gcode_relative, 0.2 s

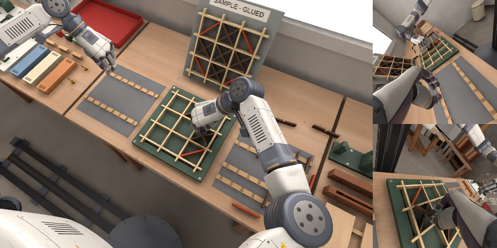R 544 -43 53, -1 10 -100, -63 77 8, 0, tips 15 38 124, 16 54 125, 6 44 67, -9 40 59, -20 39 54. L 550 348 138, 0 0 -100, -2 100 0, 17, tips 15 -31 124, 24 -62 125, 6 -62 125, -10 -40 66, -21 -39 59. Camera 262 -197 740, 36 27 -89, 52 -85 -5

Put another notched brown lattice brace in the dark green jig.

T1 G91 G1 X-0.3 Y0.1 Z-2.8
T2 G91 G1 X-0.1 Y0.0 Z0.0 A0.0 B0.0 C0.0 S16.4
